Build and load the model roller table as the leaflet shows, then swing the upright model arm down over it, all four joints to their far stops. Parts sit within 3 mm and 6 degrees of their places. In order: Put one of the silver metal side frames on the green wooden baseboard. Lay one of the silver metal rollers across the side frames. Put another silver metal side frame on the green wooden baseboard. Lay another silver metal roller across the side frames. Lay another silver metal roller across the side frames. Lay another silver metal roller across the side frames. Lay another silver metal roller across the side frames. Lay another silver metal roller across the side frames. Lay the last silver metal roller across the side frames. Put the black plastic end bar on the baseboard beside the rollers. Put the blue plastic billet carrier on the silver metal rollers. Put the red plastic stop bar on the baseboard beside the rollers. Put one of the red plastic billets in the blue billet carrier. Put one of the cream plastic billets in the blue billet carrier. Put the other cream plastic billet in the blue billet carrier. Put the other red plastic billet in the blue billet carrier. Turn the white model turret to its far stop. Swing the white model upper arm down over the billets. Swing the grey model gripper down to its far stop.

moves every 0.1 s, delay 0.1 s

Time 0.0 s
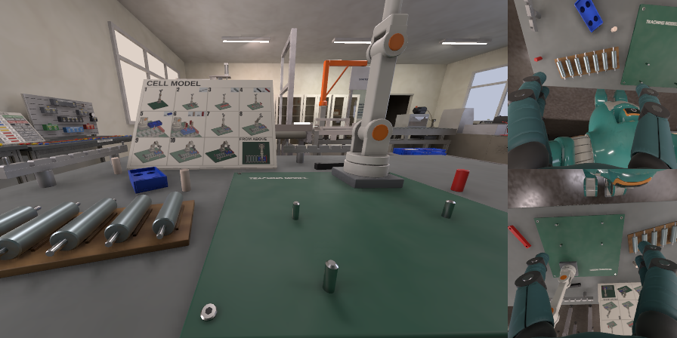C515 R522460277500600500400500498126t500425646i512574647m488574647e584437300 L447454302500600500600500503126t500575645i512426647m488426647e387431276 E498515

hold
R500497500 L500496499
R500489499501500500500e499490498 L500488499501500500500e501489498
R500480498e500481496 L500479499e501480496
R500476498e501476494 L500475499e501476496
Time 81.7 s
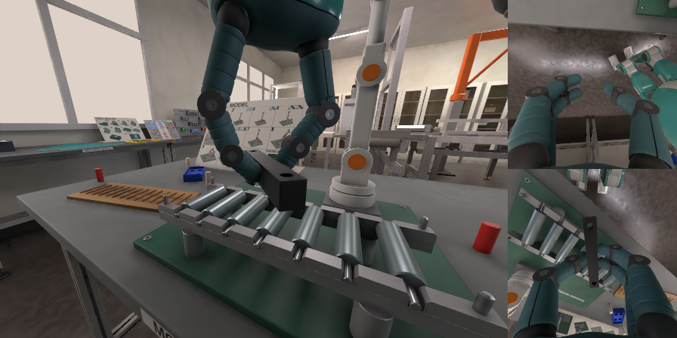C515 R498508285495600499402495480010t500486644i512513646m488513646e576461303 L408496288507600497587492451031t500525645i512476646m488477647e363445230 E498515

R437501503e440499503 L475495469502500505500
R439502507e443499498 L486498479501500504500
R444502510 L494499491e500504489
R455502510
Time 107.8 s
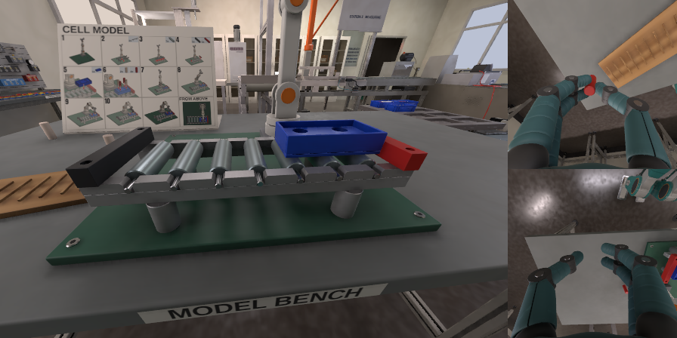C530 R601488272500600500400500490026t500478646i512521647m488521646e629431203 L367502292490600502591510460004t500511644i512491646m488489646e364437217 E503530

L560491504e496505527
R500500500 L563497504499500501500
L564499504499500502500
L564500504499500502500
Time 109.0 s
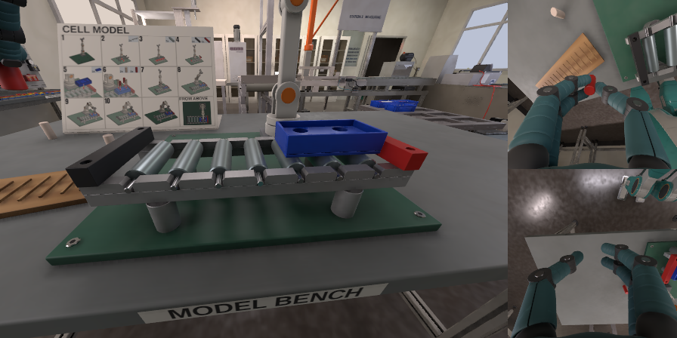C530 R601488272500600500400500490026t500478646i512521647m488521646e629431203 L447495296480598501590519460004t500511645i512490646m488489646e385441284 E503530

L563499504500500501500e564495538
L562500503500500502500t500491496i500506498m500508497e565485527
L562500503500500502500t500489495i500507497m500510496e566486520
L563500505500500501500t500487494i500509496m500511495e567496516
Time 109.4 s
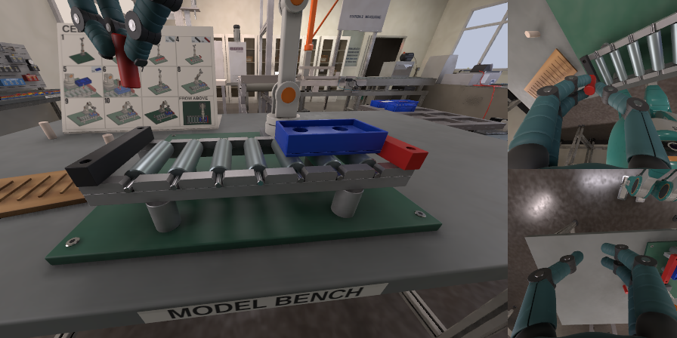C530 R601487272500600500400500490026t500478646i512521647m488521646e629431203 L474495298477597501589522460004t500511645i512490646m488489646e413438300 E503530

L564500506500501501500e567498510
L564501506500501502500t500488494e568488500
L563502505500500502500m500511495e567492495
L560501504t500487494e561499492
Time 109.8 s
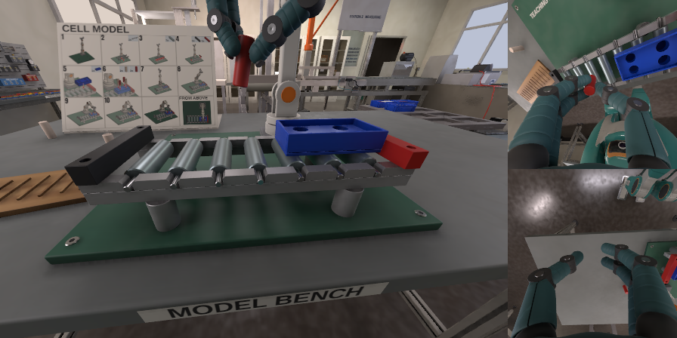C530 R601487272500600500400500490026t500478646i512521647m488521646e629431203 L501495300473596500588525459004t500511644i512490646m488490646e443434304 E503530

L553505502500500501500m500512495
L540507502t500486493i500510496
L528507503
L514505502
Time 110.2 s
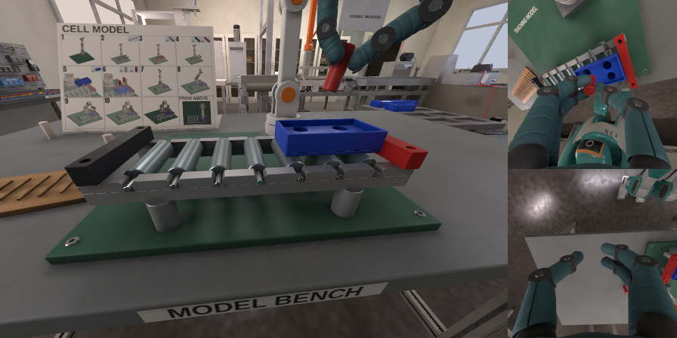C530 R601487272500600500400500490026t500478646i512521647m488521646e629431203 L524497301470596500587527460004t500511644i512490646m488490646e467436300 E503530

Lt500491496i500506498m500508496
hold
hold
Lm500509496
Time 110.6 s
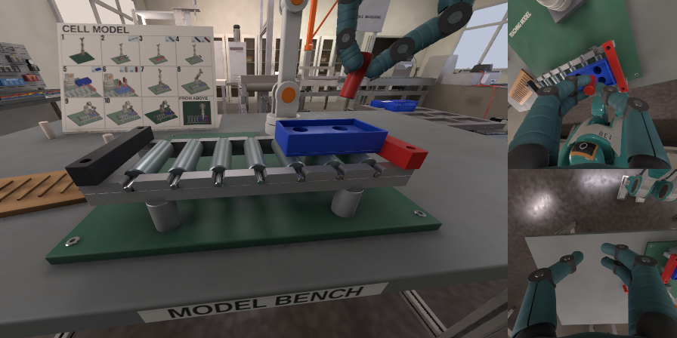C530 R601487272500600500400500490026t500478646i512521647m488521647e629431203 L528498301471596500587526459004t500511644i512490646m488489646e470437299 E503530

hold
hold
L501506500501500501500
L501512500502501502500
L501513500
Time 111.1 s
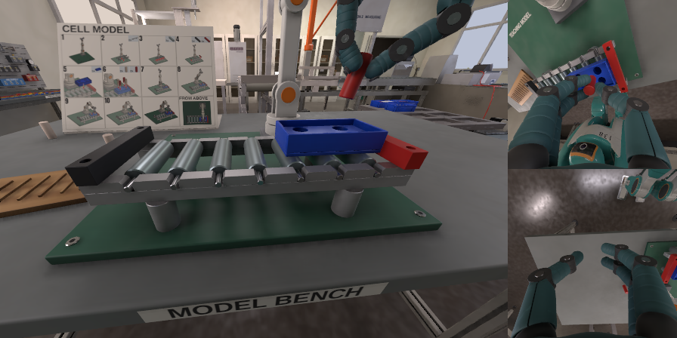C530 R601487272500600500400500490026t500478646i512521647m488521646e629431203 L528499302471596501587527460004t500511644i512490646m488489646e470438299 E503530

L501511500501500501500
L500510500
L500509500
L500506500
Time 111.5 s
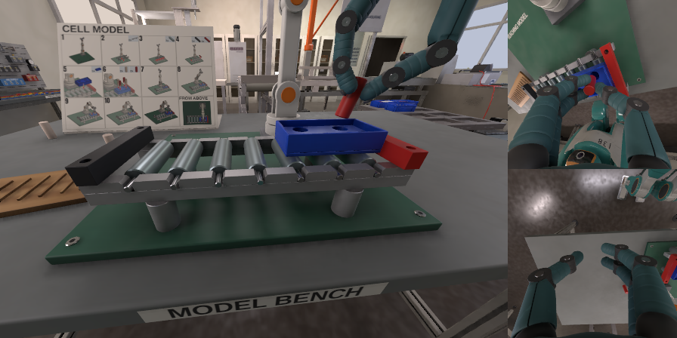C530 R601487272500600500400500490026t500478646i512521647m488521646e629431203 L528505302469595502587529460004t500511644i512490646m488489646e472441299 E503530

L500502500
hold
hold
L500501500
L500503500
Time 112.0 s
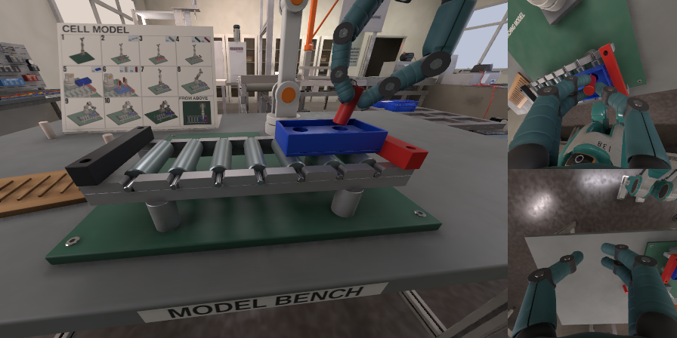C530 R601487272500600500400500490026t500478646i512521647m488521646e629431203 L528506302469595502587529460004t500511644i512490646m488489646e472441300 E503530

L501504500
L502503500
L502502500
L501502500
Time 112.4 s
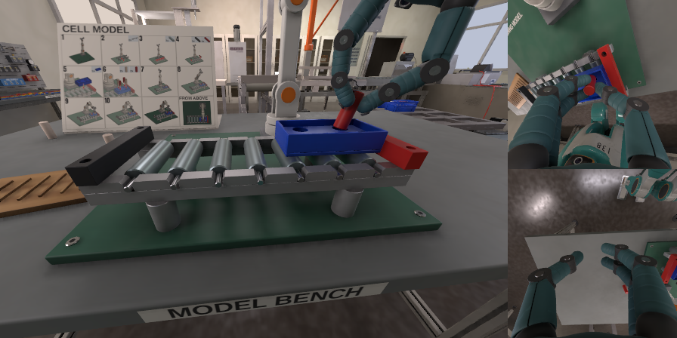C530 R601487272500600500400500490026t500478646i512521647m488521647e629431203 L528507302469595502587529460004t500511644i512490646m488489646e472442300 E503530

L499502500500500498500t500490496i500508497
L496502500500500494500
L495502499501500490500
L495502499501500488500
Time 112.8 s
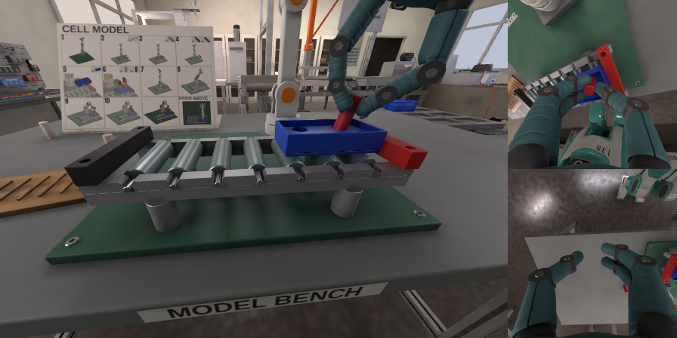C530 R601487272500600500400500490026t500478646i512521647m488521646e629431203 L527508301477597503589522460004t500511645i512490646m488489646e467442302 E503530

L495501499501500488500
L496502499501500490500
L497503499500500493500
L498502500500500496500t500491496i500506497m500509497
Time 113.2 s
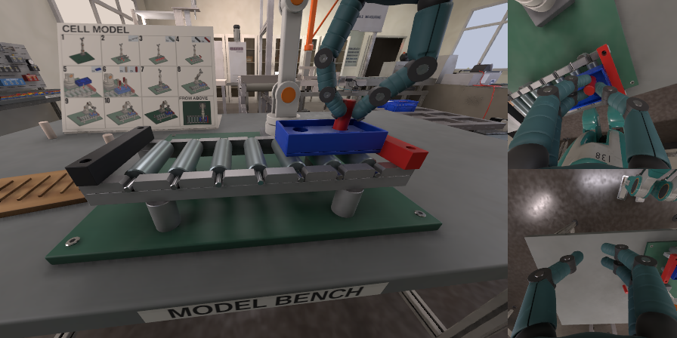C530 R601487272500600500400500490026t500478646i512521647m488521646e629431203 L526509301490599504591510460004t500511645i512490646m488489646e459442304 E503530

hold
hold
hold
L500501500t500496498i500503499m500504498
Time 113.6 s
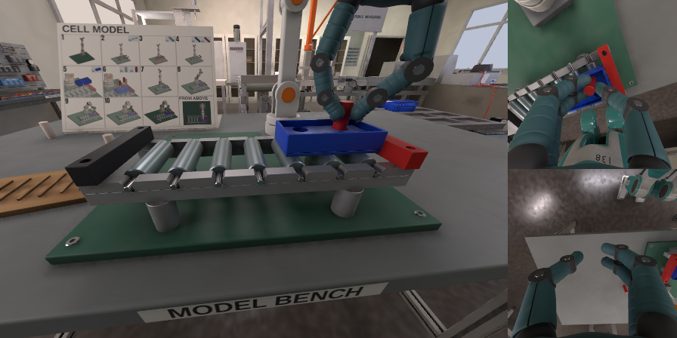C530 R601487272500600500400500490026t500478646i512521647m488521646e629431203 L526509301493600504591508460004t500511645i512490646m488489646e456442305 E503530

Lt500499500i500500501m500500499
L500500500t500501500i500498500m500498500
L500498500t500503500i500497500m500497500
L500493500t500504500i500496499m500496500
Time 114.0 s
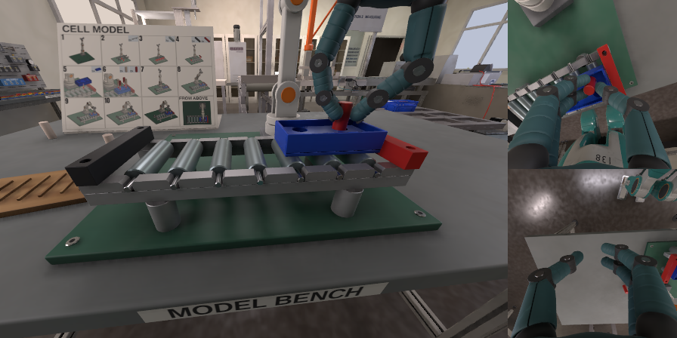C530 R601487272500600500400500490026t500478646i512521647m488521647e629431203 L526510301493600504591508460007t500512645i512489646m488488646e456442305 E503530

L500487501t500507500i500493500m500493500
L497482501t500507500i500493500
L491479502i500495501
L481477505
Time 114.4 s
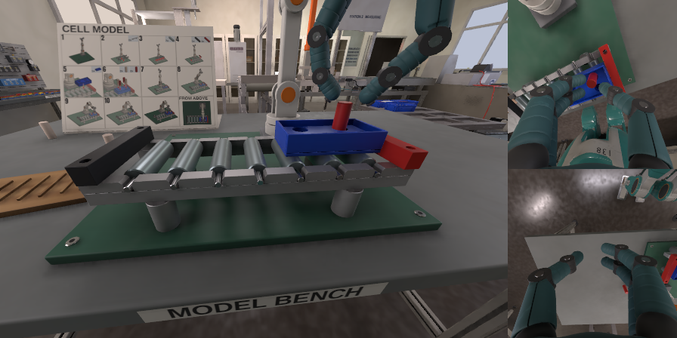C530 R601487272500600500400500490026t500478646i512521647m488521647e629431203 L525503301493600504591508460021t500519645i512482646m488481646e455440304 E503530

L471477508e470485499
L459484512
L449493514499500500500
L444500517
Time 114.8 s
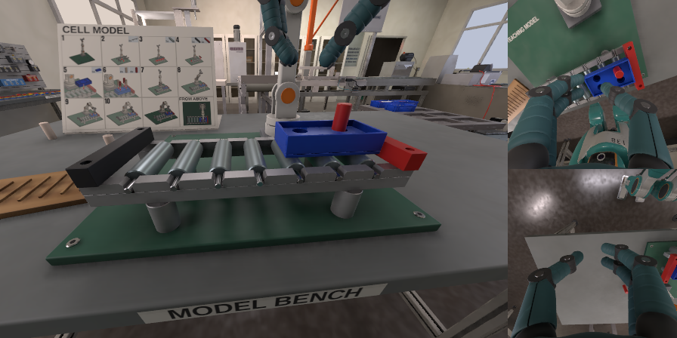C530 R601488272500600500400500490026t500478646i512521647m488521646e629431203 L510496306493600505591508460024t500521645i512480647m488480646e443435304 E503530

L443501519t500500501
L442501519e443502488
L441501518500500500500
L441503518
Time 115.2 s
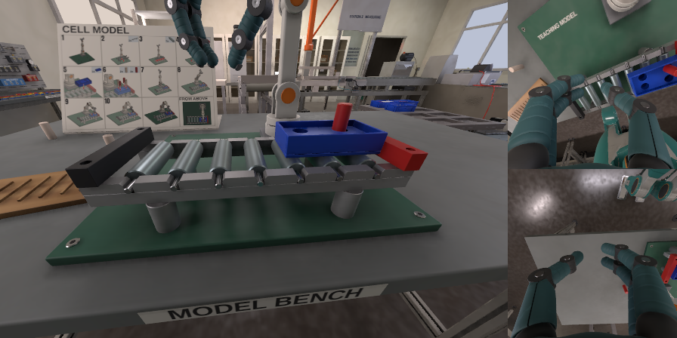C530 R601488272500600500400500490026t500478646i512521647m488521647e629432203 L485496314494600504591507460024t500521646i512480647m488480646e418437302 E503530

L442507519499500500500
L443511519
L445514518e461507476
L447518516500500500500
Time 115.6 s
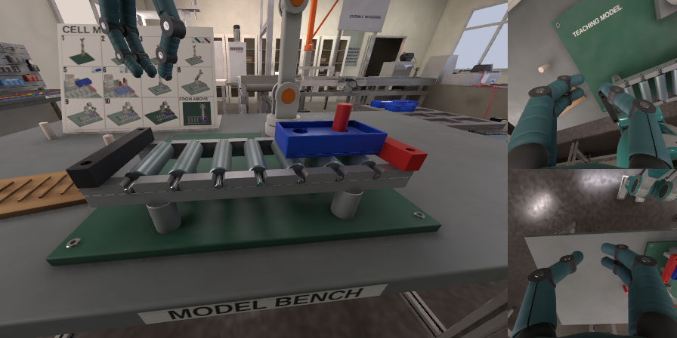C530 R601488272500600500400500490026t500478646i512521647m488521646e629431203 L460500322494600503591506460024t500521646i512480647m488480646e397441293 E503530

L447522515
L448526516
L451527516
L460525513500500500500
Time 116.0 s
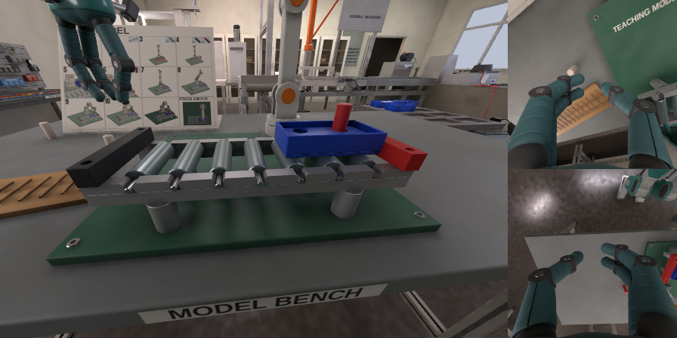C530 R601488272500600500400500490026t500478646i512521647m488521646e629431203 L438510329495600502591506459024t500521646i512480647m488480646e383445283 E503530

L471520509
L484512504
hold
hold
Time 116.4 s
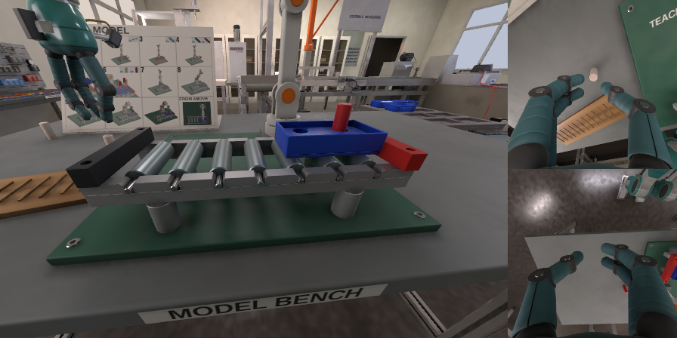C530 R601488272500600500400500490026t500478646i512521647m488521646e629431203 L427517332495600502591506459024t500521646i512480647m488480646e378448278 E503530

hold
hold
hold
L501513500
L501525499e501505504
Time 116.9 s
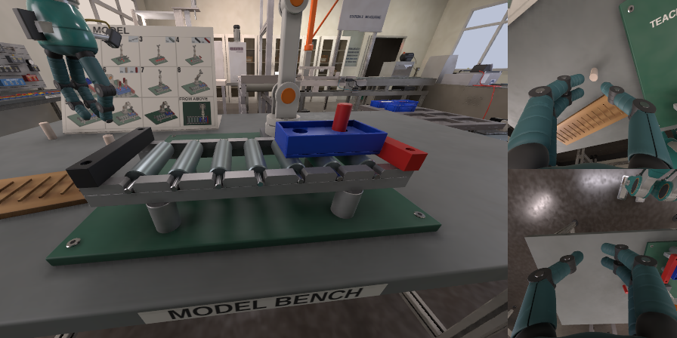C530 R601488272500600500400500490026t500478646i512521647m488521647e629431203 L427517332495600503591506460024t500521646i512480647m488480646e378448278 E503530

L500528499
L499523500t500495500i500504500m500503500
L500515499t500494500i500505500m500504500
L500506499t500494500i500505500
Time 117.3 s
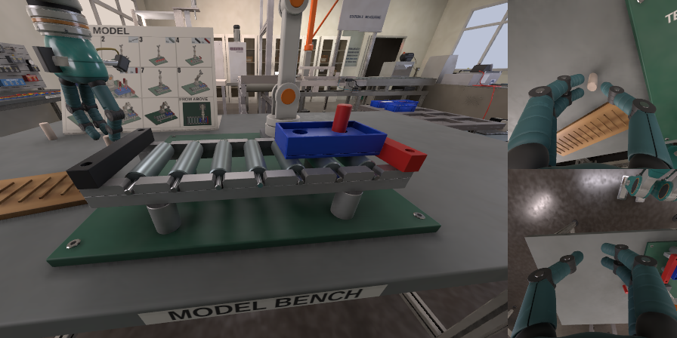C530 R601488272500600500400500490026t500478646i512521647m488521646e629432203 L427528332495600502591506459022t500520646i512481647m488481646e378451280 E503530

L500502499t500494500i500505500m500504501
Lt500495500i500505500m500504501
L500501500i500505500m500505500
L500501500t500495498i500504499m500504499
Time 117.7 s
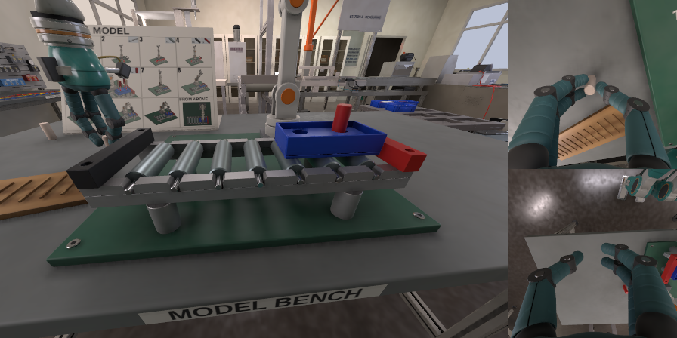C530 R601488272500600500400500490026t500478646i512521647m488521647e629431203 L427529331495600503591506459010t500513646i512487647m488485647e378452280 E503530

Lt500487494i500509496m500509496
L501498499t500483491i500512494m500511494
L503492498t500490495i500507496m500507497
L505484498500500501500t500491496i500508497
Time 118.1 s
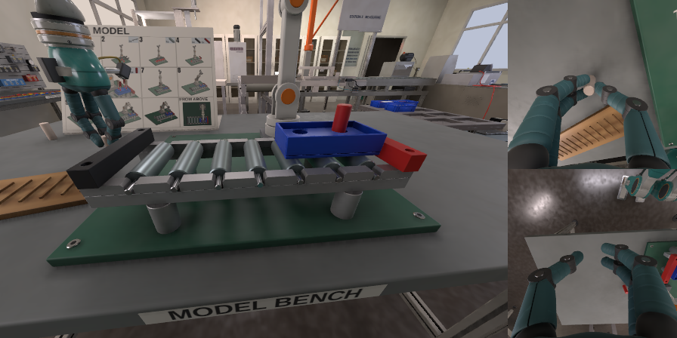C530 R601488272500600500400500490026t500478646i512521647m488521647e629431203 L427529331495600502591506459005t500510645i512489646m488488646e378452280 E503530

L511472497500500502500t500491496i500509497m500507498
L518462494499500502500t500489495i500510496m500508497
L525455491499500503500
L531453489499500504500i500511496m500509497e518481513
